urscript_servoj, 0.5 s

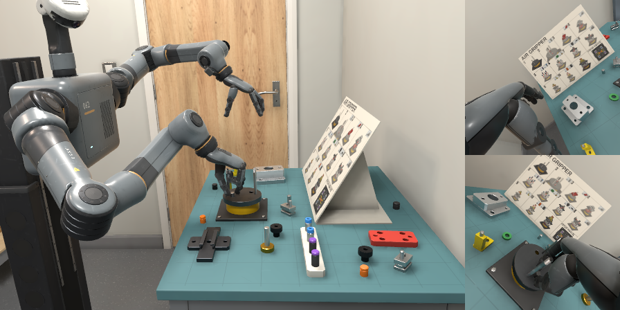R joints 39 46 -55 130 25 -87 67, 502 -46 70, 1 0 -100, 99 17 1, 3, tips 17 33 124, 25 61 125, 6 45 63, -14 43 56. L joints 65 105 -54 115 -91 60 -147, 518 290 224, 0 0 -100, -100 0 0, 96, tips 17 13 122, 29 -106 123, 6 -107 125, -18 -107 121. Torso joints 627. Base. Camera 618 -1042 467, -11 95 -28, 99 9 -6
servoj([0.6824, 0.7975, -0.9558, 2.2633, 0.4352, -1.5260, 1.1659]) # right
rq_move(246) # right
set_thumb([0.017, 0.033, 0.124]) # right
set_index([0.025, 0.061, 0.125]) # right
set_middle([0.006, 0.045, 0.063]) # right
set_ring([-0.014, 0.043, 0.056]) # right
servoj([1.1282, 1.8370, -0.9422, 2.0043, -1.5816, 1.0449, -2.5590]) # left
rq_move(0) # left
set_thumb([0.017, 0.013, 0.122]) # left
set_index([0.029, -0.106, 0.123]) # left
set_middle([0.006, -0.107, 0.125]) # left
set_ring([-0.018, -0.107, 0.121]) # left
set_torso([0.627])
set_base([0.000, 0.000, 0.0000])

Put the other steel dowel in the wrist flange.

rq_move(231) # right
set_thumb([0.017, 0.029, 0.124]) # right
set_index([0.026, 0.064, 0.125]) # right
set_middle([0.006, 0.044, 0.073]) # right
set_ring([-0.013, 0.041, 0.065]) # right
set_base([0.000, 0.000, 0.0005])
